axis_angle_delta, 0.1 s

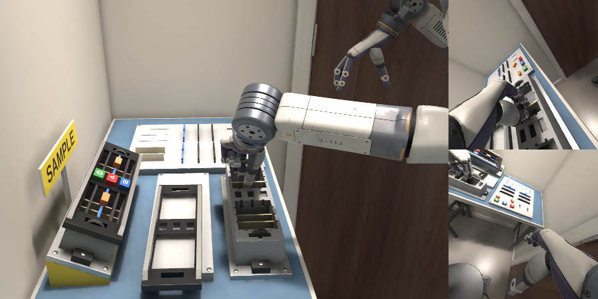R 332 44 138, -20 2 -98, 71 69 -13, 96, tips 15 -12 123, 21 106 124, 4 106 125, -13 107 122, -28 104 102. L 231 490 43, 8 3 -100, -87 49 -5, 0, tips 15 -39 124, 23 -54 126, 7 -55 125, -10 -42 56, -22 -42 51. Base. Camera -352 943 470, 74 -51 -44, -56 -83 1

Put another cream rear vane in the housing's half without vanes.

right position: 0.0 0.0 0.0
left position: 0.0 0.0 0.0; gripper: 0.8; thumb: 0.0 0.5 0.0; index: 0.0 -0.5 0.0; middle: 0.0 -0.5 0.0; ring: 0.0 0.0 0.0; little: 0.1 0.1 0.1
base: 0.0 0.0 0.0
